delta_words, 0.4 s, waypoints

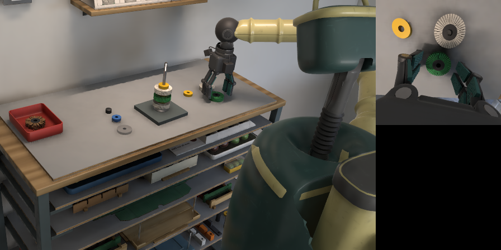R 197 715 1432, 0 100 0, 89 0 46, 76. Camera 756, 7 52 85, 99 -12 0

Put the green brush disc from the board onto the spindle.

R left 1 down 10 away 1 tipaway 0
